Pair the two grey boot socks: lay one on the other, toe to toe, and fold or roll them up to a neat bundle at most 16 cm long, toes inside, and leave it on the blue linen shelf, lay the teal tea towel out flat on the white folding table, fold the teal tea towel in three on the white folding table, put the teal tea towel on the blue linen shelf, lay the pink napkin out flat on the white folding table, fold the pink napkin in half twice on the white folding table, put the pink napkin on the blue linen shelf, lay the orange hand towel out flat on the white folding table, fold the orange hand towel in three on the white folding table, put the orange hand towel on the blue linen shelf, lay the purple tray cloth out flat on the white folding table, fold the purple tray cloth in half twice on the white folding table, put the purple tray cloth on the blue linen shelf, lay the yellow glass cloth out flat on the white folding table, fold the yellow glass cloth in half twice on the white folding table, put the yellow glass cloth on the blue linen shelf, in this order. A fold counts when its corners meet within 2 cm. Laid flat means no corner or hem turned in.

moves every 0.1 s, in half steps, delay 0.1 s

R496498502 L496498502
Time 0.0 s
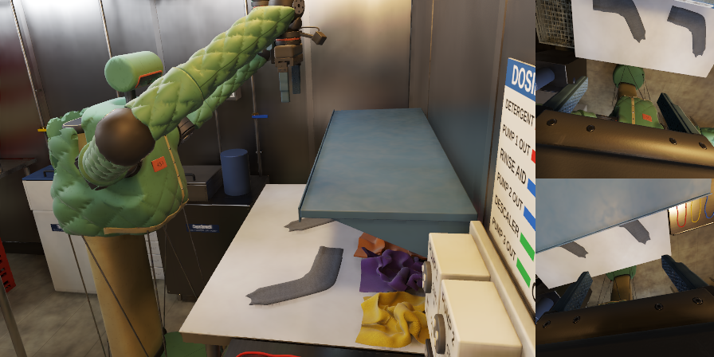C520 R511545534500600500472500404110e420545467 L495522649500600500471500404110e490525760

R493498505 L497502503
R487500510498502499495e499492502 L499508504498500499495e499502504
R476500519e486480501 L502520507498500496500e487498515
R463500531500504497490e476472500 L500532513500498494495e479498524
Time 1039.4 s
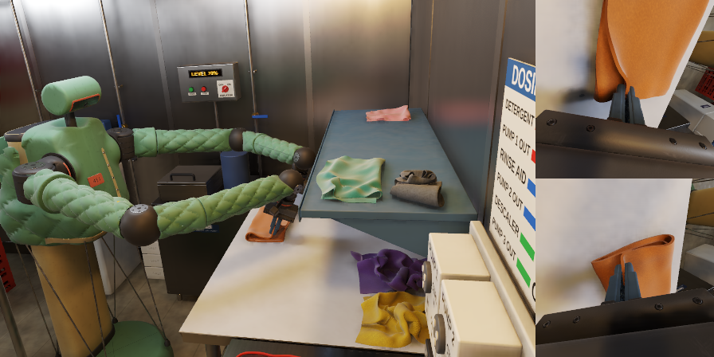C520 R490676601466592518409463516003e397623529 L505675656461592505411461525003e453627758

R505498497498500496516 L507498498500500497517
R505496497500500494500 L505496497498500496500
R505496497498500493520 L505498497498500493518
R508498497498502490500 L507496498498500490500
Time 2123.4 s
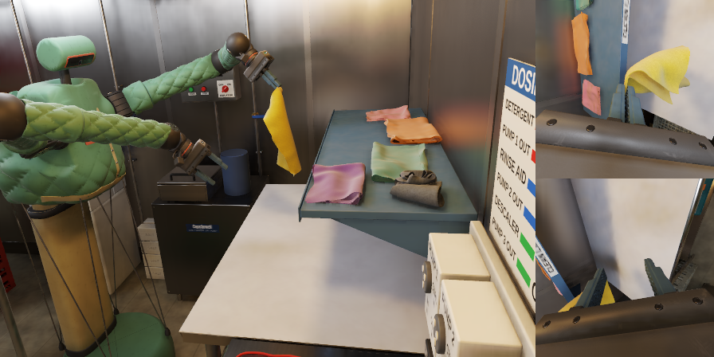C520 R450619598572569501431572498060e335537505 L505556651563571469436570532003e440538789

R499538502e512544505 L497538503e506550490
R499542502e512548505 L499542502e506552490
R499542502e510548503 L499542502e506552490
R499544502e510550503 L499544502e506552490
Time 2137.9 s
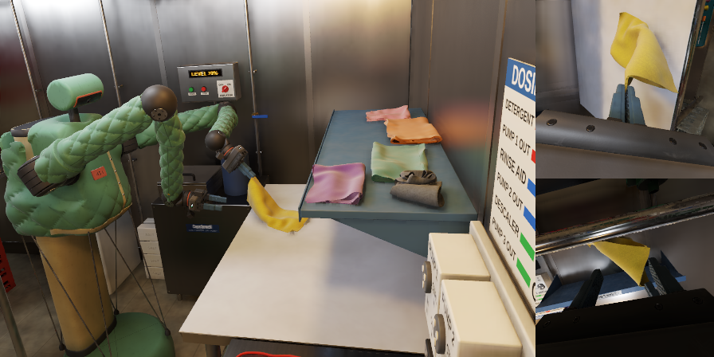C520 R443670660597518485515500599072e403552605 L474645665565567464441574532003e435604810

R513492522499518502500 L497496497508498515500
R515492523500520503500 L497494497510498516500
R516494521502520501496e513522522 L497496497510498516500
R516494521502520501500 L495496496510498516500
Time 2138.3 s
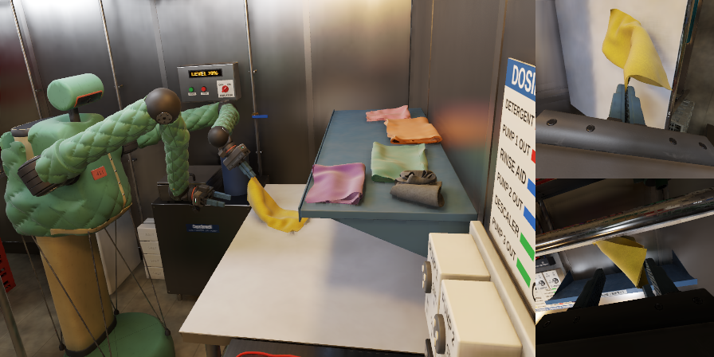C520 R446669665594519472529501596064e405556608 L474645665558575469433566535003e436601807

R515494523502520501500 L497496497509500518500
R516492521502520501500 L498494499509498518500e507488485
R517492517502518501496 L497494497508498515500
R514492514502516501500 L495494496508500512500
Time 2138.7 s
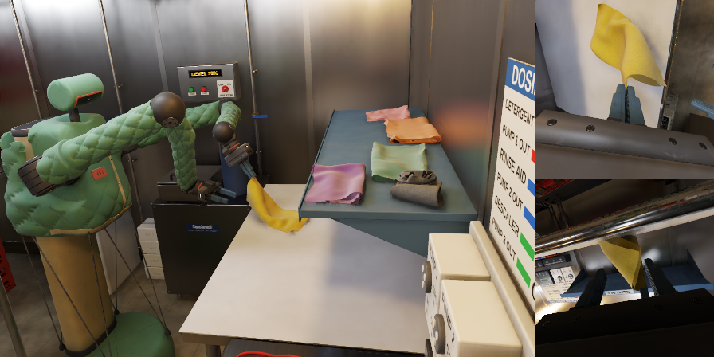C520 R450668670588521458543500590060e408560613 L474645665548584475425554538003e438598804

R510492513502516501500 L494496498508500512500
R508492512500514500500e510516519 L496496499505498512500
R508494509500510500500 L496496499505498510500
R506494508500506500500 L497496500503500505500
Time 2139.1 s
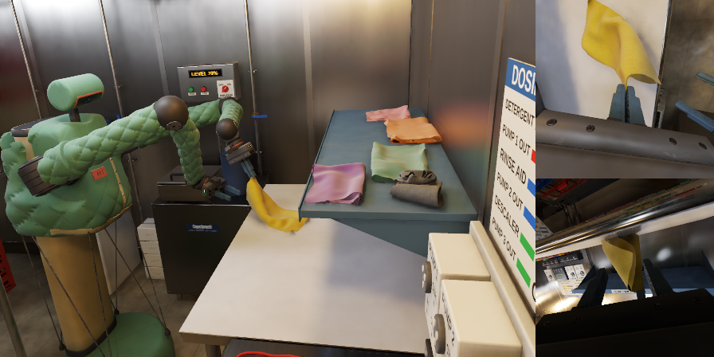C520 R453667673582522448554500584056e409563616 L474644665539590480420544540003e439596801

R502496504500504500503 L498496499502500504500
hold
R497496500
R496496499500500500496
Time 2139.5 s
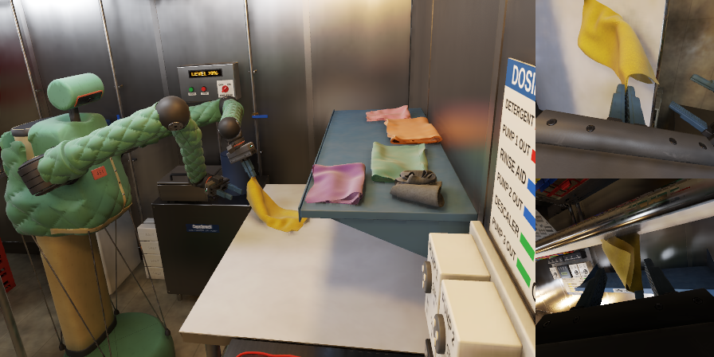C520 R454667675580522445557501582059e410563617 L474644665536591481418541541003e440595800

hold
L497496497
hold
hold
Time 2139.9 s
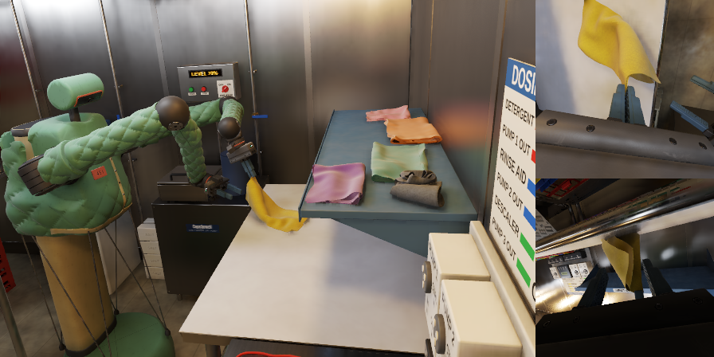C520 R454667675580522445557501582055e410563617 L474644665536591481418541541003e440595800

hold
hold
hold
L495496496
hold
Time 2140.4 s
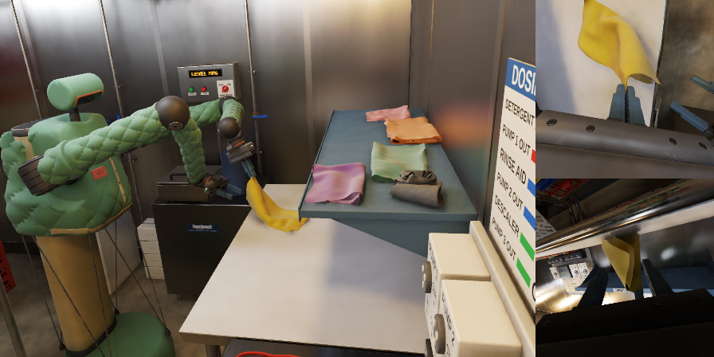C520 R454667675580522445557501582055e410563617 L474644665536591481418541541003e440595800

hold
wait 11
R501498496
R506500492502502501500
R515500489502504501500
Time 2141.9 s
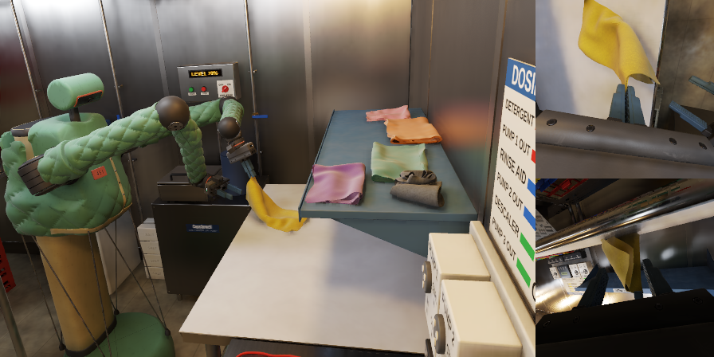C520 R455667674580522445557501582055e410563617 L474644665536591481418541541003e440595799

R520502486
R521502484503504500500
R523502485
R523502488500502500500
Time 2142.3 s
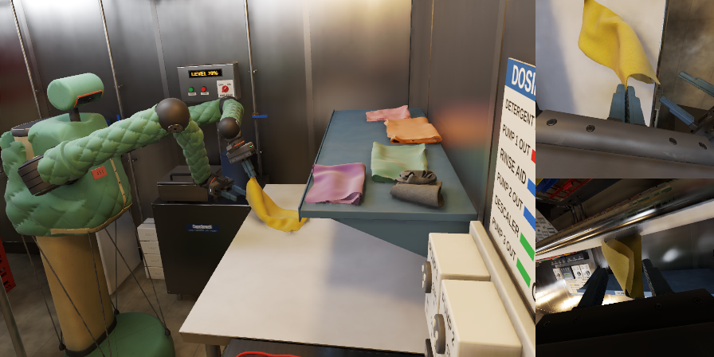C520 R460668671578524442559500581055e410565614 L474644665536591481418541541003e440595799

R520502488500502500500e503510500
R519502487502502501500
R517502486502500501503
R517504483
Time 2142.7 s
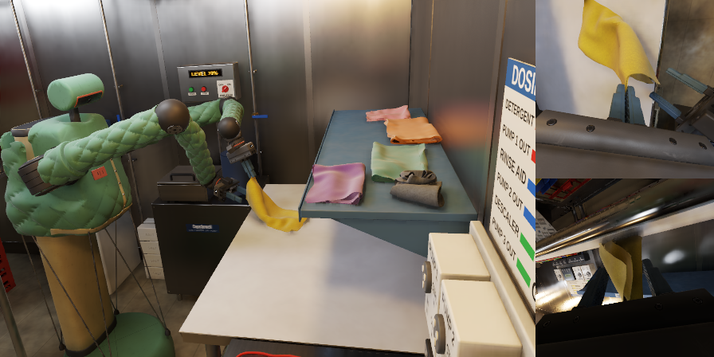C520 R465669669577524442560500580055e410565613 L474644665536591481418541541003e440595799

R517504483502500501500
R516502485502500501495
R514500486502500501494
R511500491
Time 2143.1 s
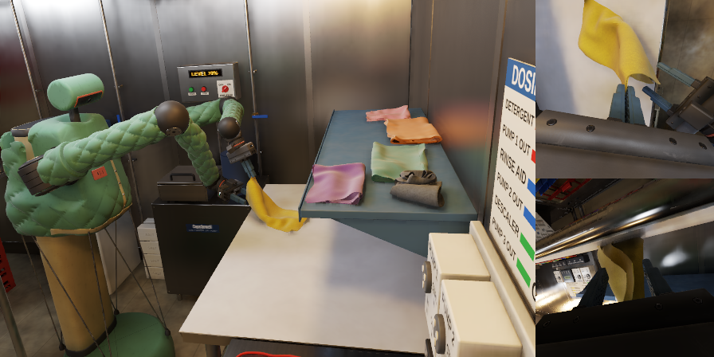C520 R469670666577525442560500580052e410566610 L474644664536591481418541541003e440595799

R505498494
hold
hold
R497498497500500500494
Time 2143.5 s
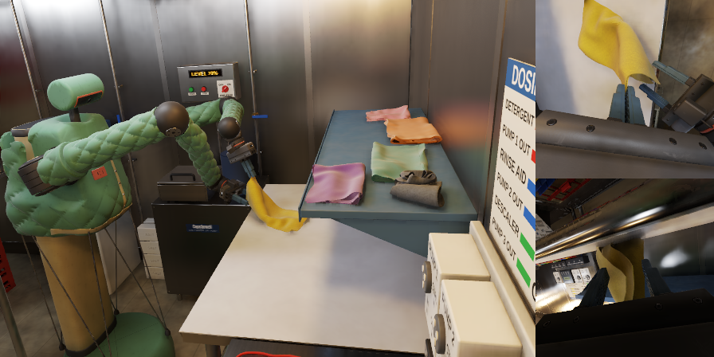C520 R470670665577526442560500580052e410566609 L474644665536591481418541541003e440595799

hold
R498496499500500500489
hold
hold
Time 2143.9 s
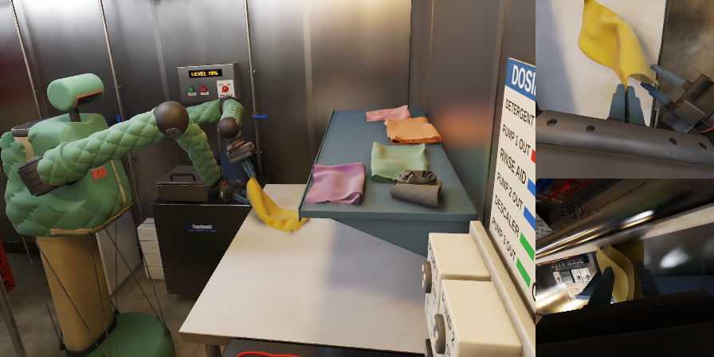C520 R471670665577526442560500580035e410566609 L474644665536591481418541541003e440595799

R496498499500500500490
hold
R497498497500500500489
R498496499
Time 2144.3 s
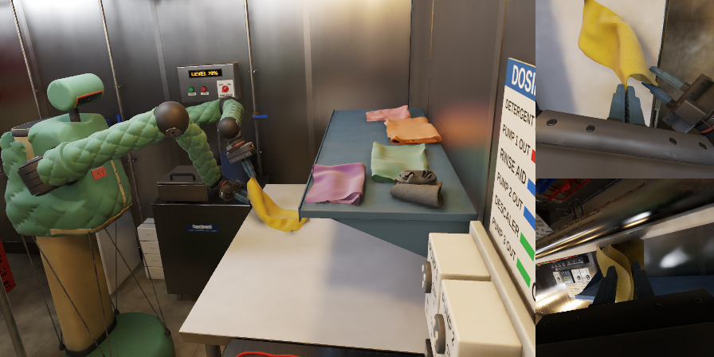C520 R470671665577526442560500580016e410566609 L474644665536591481418541541003e440595799

hold
hold
R496498499501500498493
hold
hold
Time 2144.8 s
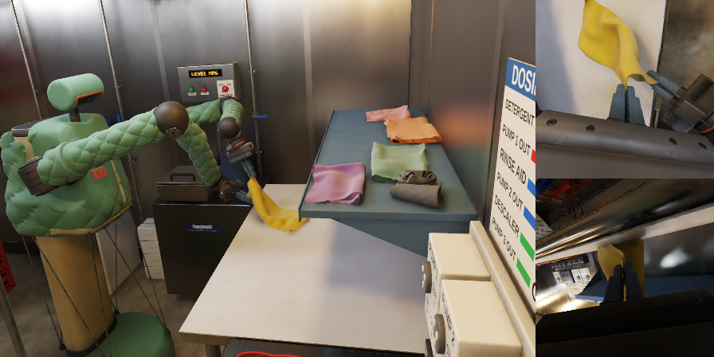C520 R470671665577526442560500580005e410566609 L474644665536591481418541541003e440595799

R498496499
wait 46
R496496499500500500495
hold
hold
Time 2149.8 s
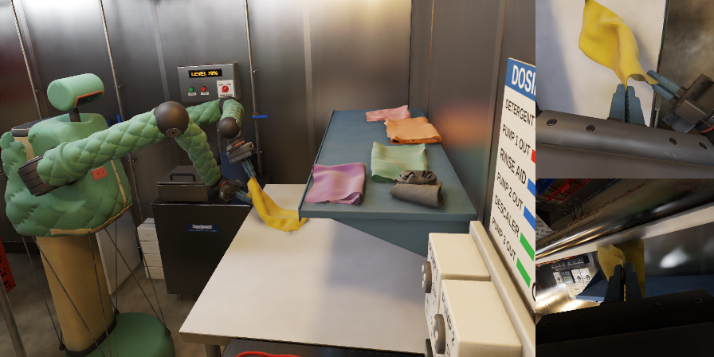C520 R470670665577526442560500580003e410566609 L474644665536591481418541541003e440595799

R498498499
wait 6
R497496497
R497496497499498502500
R495496496497496500500e502500504 L496496499
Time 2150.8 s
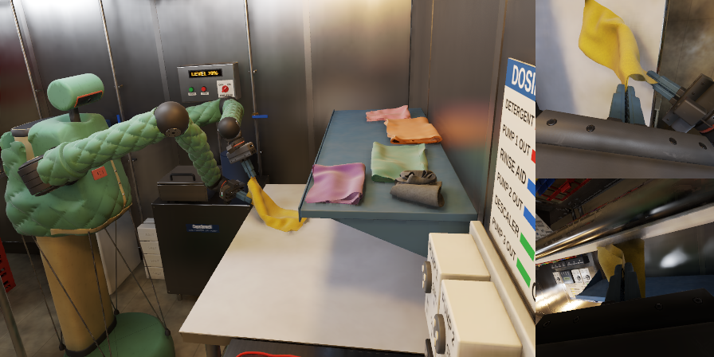C520 R470671664577526442560500580003e410566609 L474644665536591481418541541003e440595799

R494496492497494500500
R494498492497494503500 L497496497502500501500
R494498492497492503500 L497496497
R494496492496492502500 L497494497
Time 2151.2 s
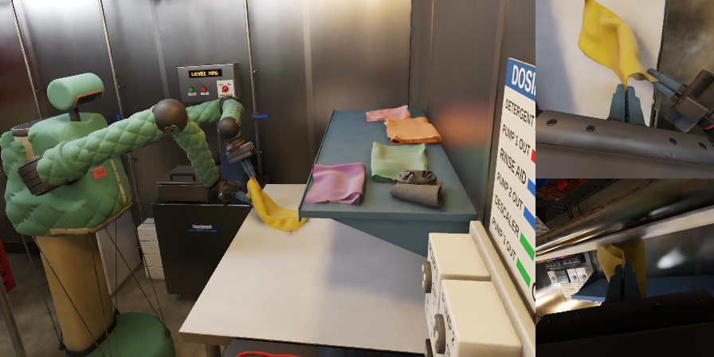C520 R470670663579526445557502582003e409564608 L473644665536591482418540541003e440595799

R492496491496492502500
R492496491496490502500 L498494499502500501500
R493496489494488500500
R492496488494490500500 L498494499
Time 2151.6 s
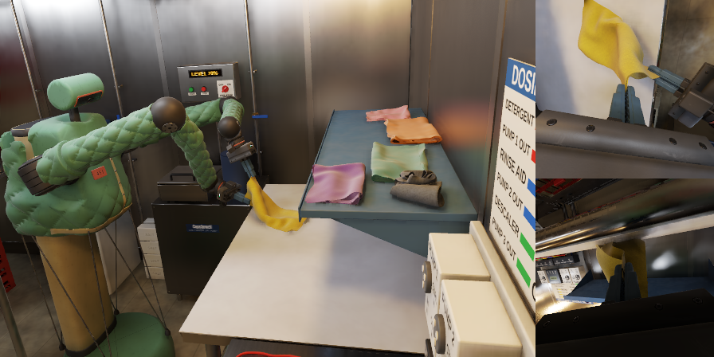C520 R469670662582525449551506586003e408562606 L474644664535592482418540541003e440595799

R492496488496490502500 L497494500
R493496489496490502500e496494499
R494498492494490500500 L496496499
R494496492494492500500 L496494499
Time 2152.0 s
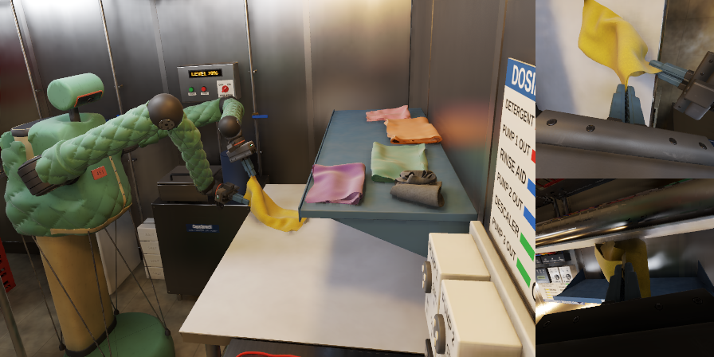C520 R468670659586524455544509589003e406559605 L474643665535592482418539541003e440594799

R494496492496492502500
R493498489496492502500
R493496489494492500500
R495494490493492502500
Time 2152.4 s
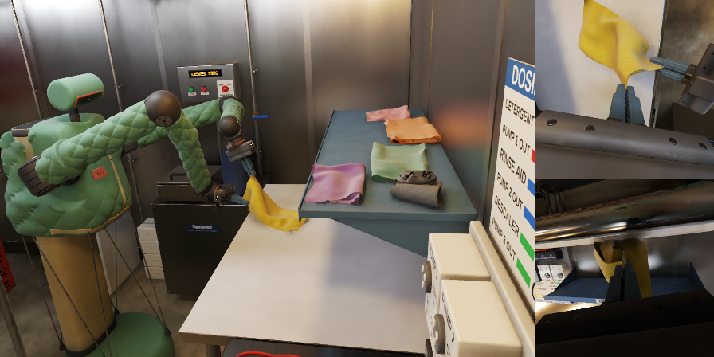C520 R467670658588523459538513591003e405556604 L473643665535592482418539541003e440594799

R495494490495492503500
R493494489495492503500 L498494499
R492494488493490502500
R493494489492490503500 L497496497
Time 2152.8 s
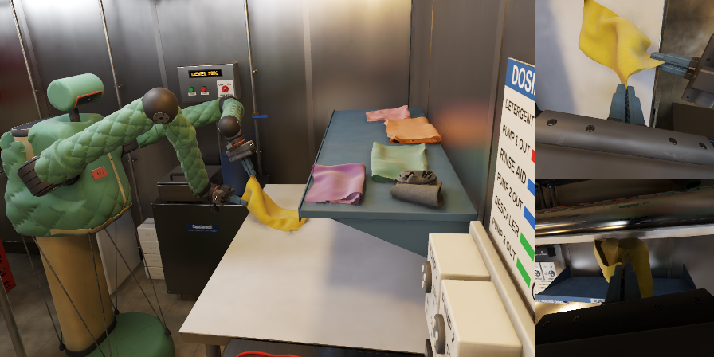C520 R466669656590523464533518593003e404553603 L474643665535592482418539541003e440594799

R492494491493492505500 L497498497498500499500
R492492491492490503500e496488502
R493490489492490503500
R495490488492490503500 L496494499
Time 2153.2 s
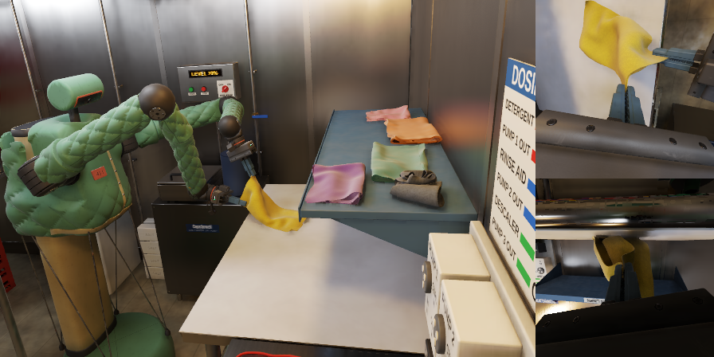C520 R465669654592524469525524594003e402550603 L474643664535592482418540541003e440594799

R493492486492488503500
R493490484490488502500 L497494497500500497500
R495488485489488504500e488482498
R497486485488488505500 L497494500500502497500
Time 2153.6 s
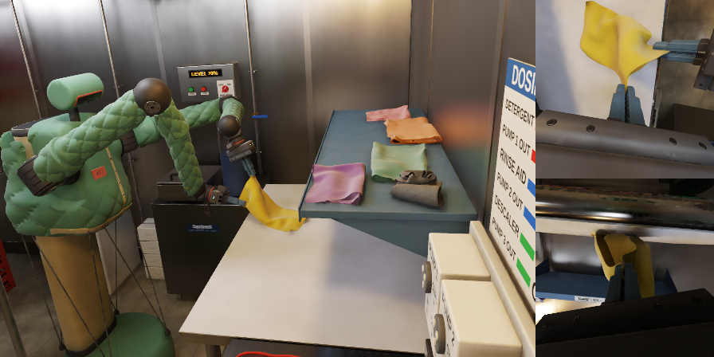C520 R465667651594524475517531593003e399545601 L474642664536591482418541541003e440594799

R497482482485488508500
R496480480482486509500e482482474 L497494500498502499500
R497480482481486510500e485492453 L497494497498502496500
R498480480478486510500e486500443 L497494497
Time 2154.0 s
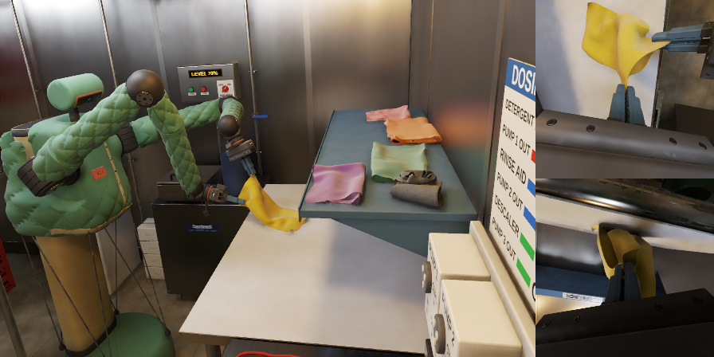C520 R464664647595526481506542590003e394538599 L474642665537591480419542542003e439594800

R500478482478484510500e483498443 L497494497498500496500
R500478484480484512500e480498443 L497494497
R499476486480482512500e478498442 L497492500498500496500
R500476484478482510500e476498442 L498490499497500495500
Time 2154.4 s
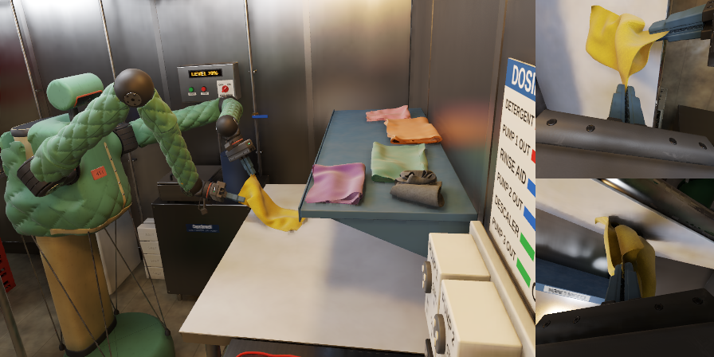C520 R465660644594532487493556583003e389536587 L474641664539590479421545542003e439594801

R501478483477482512500e476498448 L498492499497500495500
R503476484476482513500e474494454 L498492499497500495500
R506472484476482513500e471490460 L496490499498500493500
R503472487476484513500e472488468 L496492499497500492500
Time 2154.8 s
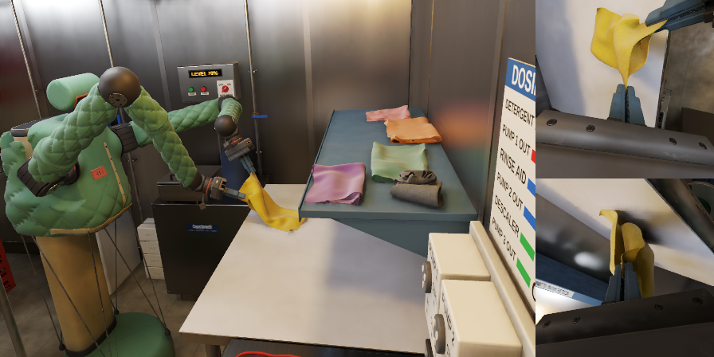C520 R466655640592538493477568569003e382533576 L474640664543587477423549540003e438594802

R502470488476484513500e475488474 L498490499497500492500
R503468490476482513500e474484478 L498488499495500493500
R505468488476482513500e474484481 L498486499495502490500
R506466487474482515500e472480487 L500484497495502490500
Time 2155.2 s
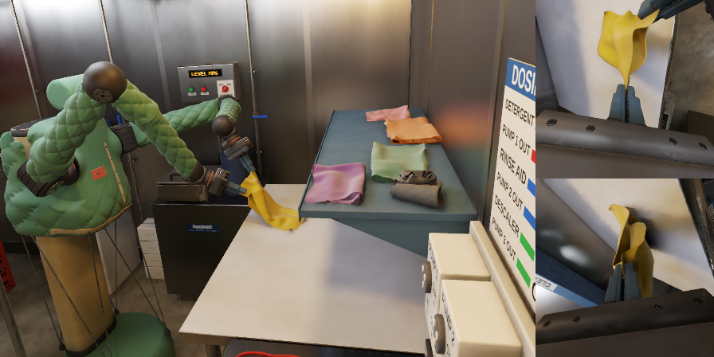C520 R467650638589546497462577552003e375528570 L474638664548584475425554539003e438595803

R507462485473480516500e470474495 L498480496493502489500
R506462487476480516500e472470505 L501478496493502489500
R508460488476482516500e476470513 L503476497495502488500
R511456491478484513500e477472515 L503472497495500490500
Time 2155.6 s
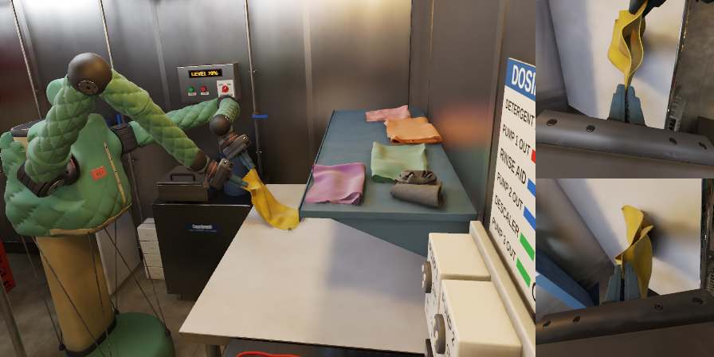C520 R469642635583556500447579530003e366521568 L474635664554579470430561538003e437595805

R512454489482484511500e478474513 L503470497497500492500
R512452489485484511500e478474513 L507466495497500492500
R512448489487486512500e480476514 L509462492495500493500
R513446490488488511500e484482510 L511458491497500495500
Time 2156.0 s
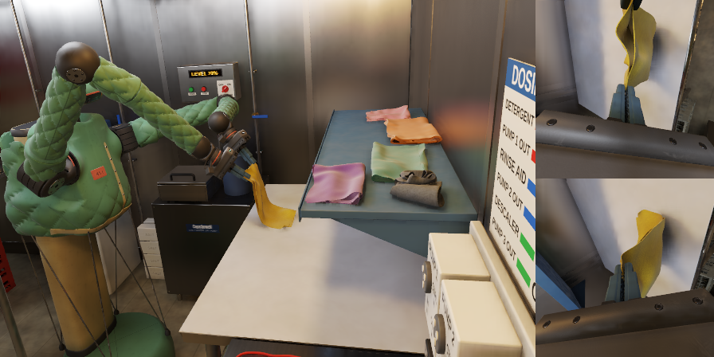C520 R472633634577563501437577512003e359513570 L476629664559574468435567536003e436593806

R515446492489488507500e487490502 L511454491497500495500
R516446490490488505500e491496498 L515454492498500496500
R519448490493492505500e498502493 L519458493498500496500
R522450490496496505500e506512481 L521460491
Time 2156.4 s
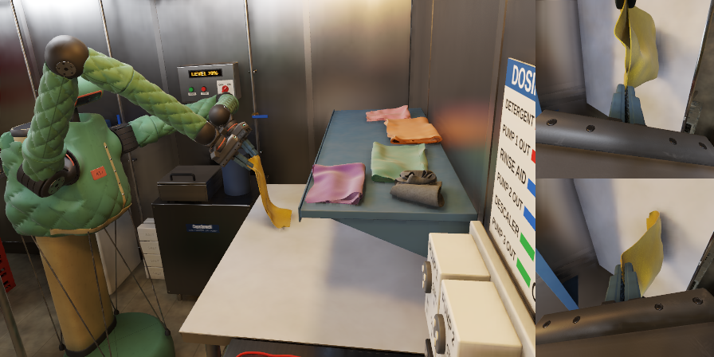C520 R476622632573568502432573499003e353509570 L479620662561572466437570534003e436591805

R523454488499498502500e513526466 L523460491
R529454488e522544450 L528456489
R533456486e529558441 L529454488
R537456484e533568439 L531454485
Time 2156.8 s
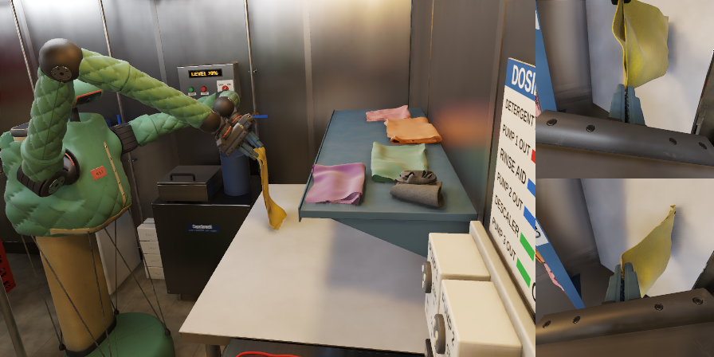C520 R482612630572570503430572497003e352512563 L485612661562571466438571534003e436587803

R536456486e537570445 L534454485
R536456489e537562460 L537452487
R535458490 L538454490
R531462492 L535462493
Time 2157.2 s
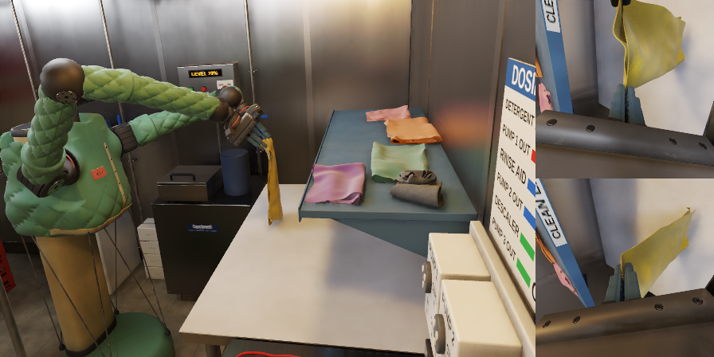C520 R491603627572570503430572497003e356524551 L493603657562571466438571534003e438583799

R525466492 L529468493
R516476493 L519474493
R510486495 L511482493
R503492497 L504490495e505498488
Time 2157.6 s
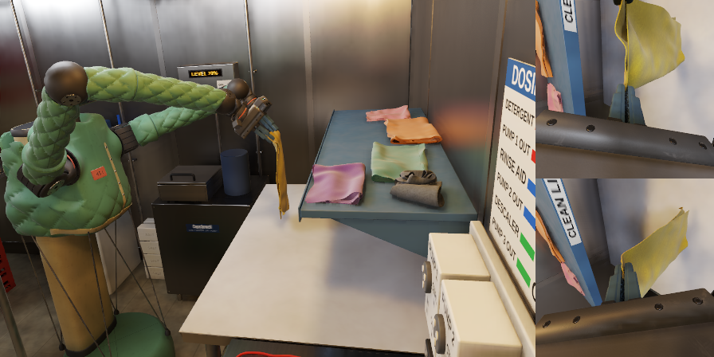C520 R497597626572570503431572497003e358526551 L500596656562571466438571534003e439581796

R498496499
hold
L496496499
hold
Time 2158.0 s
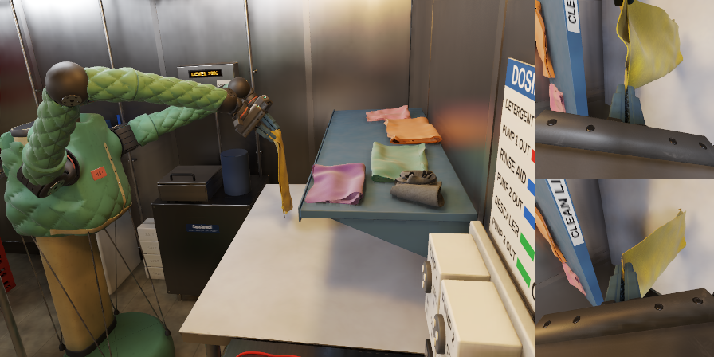C520 R498596625572569503431572497003e358526551 L501595656562571466438571534003e439580795

hold
hold
hold
hold
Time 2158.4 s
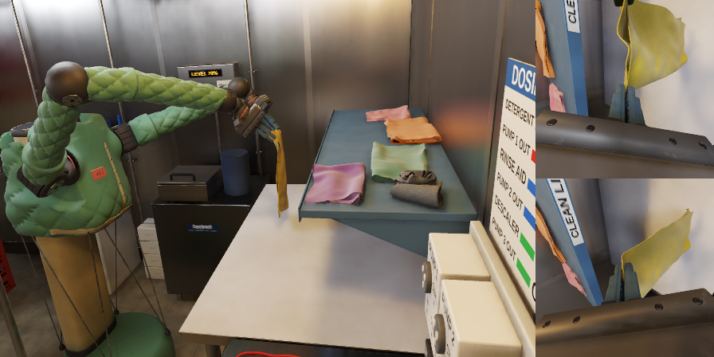C520 R498596625572569503431572497003e358526551 L501595656562571466438571534003e439580795

R496496499
hold
hold
hold
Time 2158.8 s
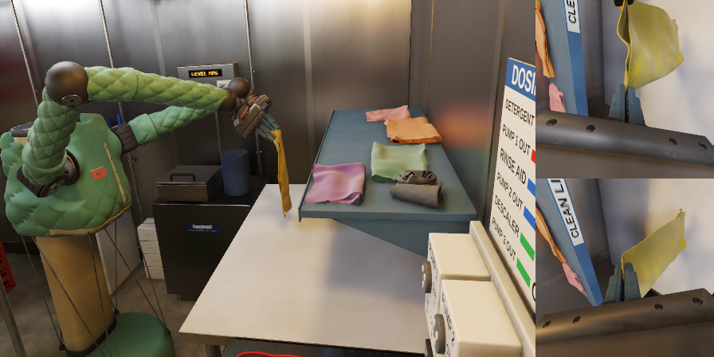C520 R498596625572569503431572497003e358526551 L501595656562571466438571534003e439580795

hold
hold
hold
hold
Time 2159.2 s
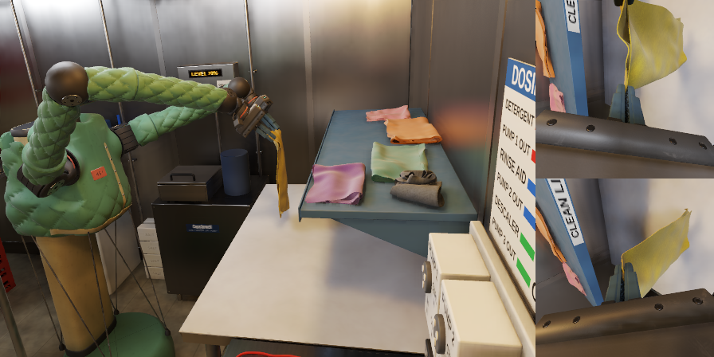C520 R498596625572569503431572497003e358526551 L501595656562571466438571534003e439580795

hold
hold
hold
hold
